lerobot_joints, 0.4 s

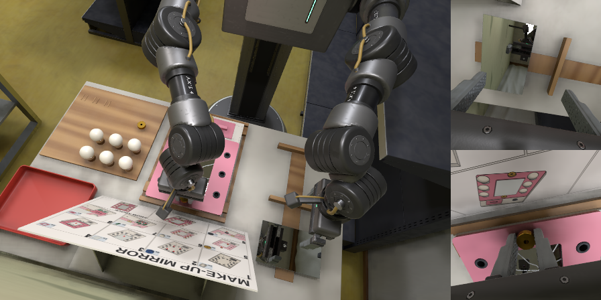R joints 96 1 -120 40 -75 26 132, 677 -164 45, 0 0 -100, -2 -100 0, 24. L joints 104 -9 -146 28 -70 58 -144, 698 147 146, 0 -1 -100, -100 9 0, 110. Torso joints 658. Base. Camera 899 -81 767, -48 0 -88, -18 98 10
{"right_j1.pos": 95.6, "right_j2.pos": 1.0, "right_j3.pos": -120.1, "right_j4.pos": 39.6, "right_j5.pos": -74.5, "right_j6.pos": 26.4, "right_j7.pos": 131.6, "right_grip.pos": 22, "left_j1.pos": 104.4, "left_j2.pos": -9.5, "left_j3.pos": -146.1, "left_j4.pos": 28.4, "left_j5.pos": -70.3, "left_j6.pos": 57.8, "left_j7.pos": -143.8, "left_grip.pos": 100, "t1.pos": 658.2, "forward.pos": 0.0, "left.pos": 0.0, "turn_left.pos": 0.0}

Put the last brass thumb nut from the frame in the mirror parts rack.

{"right_j1.pos": 98.5, "right_j2.pos": 1.3, "right_j3.pos": -130.2, "right_j4.pos": 46.6, "right_j5.pos": -64.6, "right_j6.pos": 32.8, "right_j7.pos": 90.8, "right_grip.pos": 0, "left_j1.pos": 103.8, "left_j2.pos": -9.4, "left_j3.pos": -145.6, "left_j4.pos": 28.1, "left_j5.pos": -70.3, "left_j6.pos": 57.0, "left_j7.pos": -143.9, "left_grip.pos": 100, "t1.pos": 664.2, "forward.pos": 0.0, "left.pos": 0.0, "turn_left.pos": 0.0}
